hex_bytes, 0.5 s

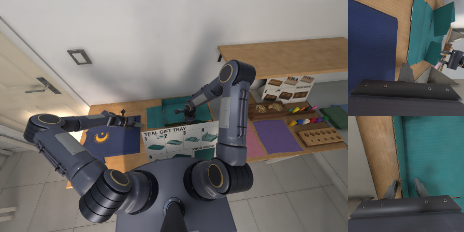R 93 779 430, -7 100 -1, -16 0 99, 46. L -233 785 406, 76 64 12, 64 -77 10, 0. Base. Head -8 58. Camera 809, 0 85 53, 100 0 0

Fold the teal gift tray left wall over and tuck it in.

7FC8028038047FD80ECAA7FA806814800800800FFF800800800800800
